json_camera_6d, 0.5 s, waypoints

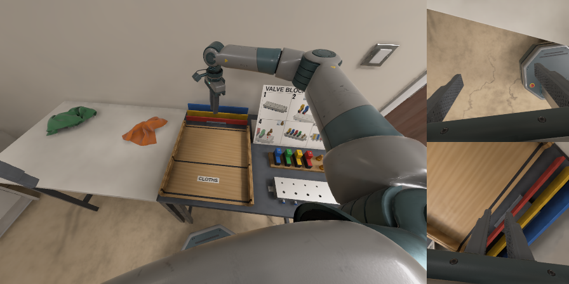R 4 -169 737, 0 62 79, -39 -72 57, 25. L -542 119 359, 0 61 79, 96 -22 17, 128. Base. Head -16 52. Camera 621, 0 -61 -79
{"right": {"position": [0.004, -0.169, 0.737], "rotation": [-0.920, 0.308, -0.243, -0.392, -0.725, 0.567], "gripper": 0.025}, "left": {"position": [-0.542, 0.119, 0.359], "rotation": [-0.275, -0.759, 0.590, 0.961, -0.217, 0.169], "gripper": 0.128}, "base": [0.000, 0.000, 0.000], "head": [-0.278, 0.908]}

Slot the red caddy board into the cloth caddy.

{"right": {"position": [0.016, -0.190, 0.791], "rotation": [-0.994, -0.085, 0.069, 0.110, -0.786, 0.608], "gripper": 0.025}, "left": {"position": [-0.542, 0.119, 0.358], "rotation": [-0.275, -0.760, 0.589, 0.961, -0.216, 0.170], "gripper": 0.128}, "base": [0.000, 0.000, 0.001], "head": [-0.277, 0.908]}
